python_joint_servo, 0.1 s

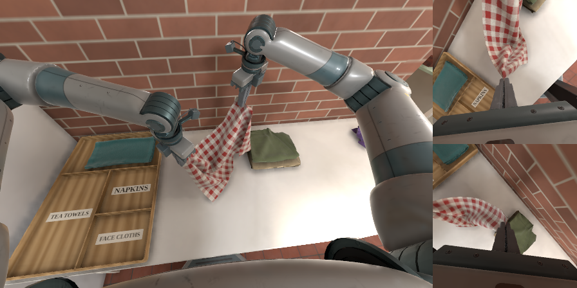R joints 83 35 -69 105 76 -102 26, 652 -173 1190, 24 1 -97, 61 -78 15, 3. L joints 98 27 -103 133 81 -81 62, 453 82 1098, 15 1 -99, -70 -71 -11, 2. Torso joints 857. Base. Head -7 51. Camera 133 -9 1577, 63 -7 -78, -11 -99 0
right.servo_j([1.457, 0.614, -1.212, 1.835, 1.320, -1.775, 0.462])
right.gripper.move(0.003)
left.servo_j([1.717, 0.476, -1.793, 2.321, 1.413, -1.419, 1.076])
left.gripper.move(0.002)
torso.move(0.857)
base.move(0.000, 0.000, 0.000)
head.move(-0.114, 0.884)

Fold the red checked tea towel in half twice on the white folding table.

right.servo_j([1.458, 0.669, -1.182, 1.863, 1.309, -1.780, 0.593])
right.gripper.move(0.002)
left.servo_j([1.802, 0.563, -1.788, 2.293, 1.439, -1.413, 0.771])
left.gripper.move(0.001)
torso.move(0.858)
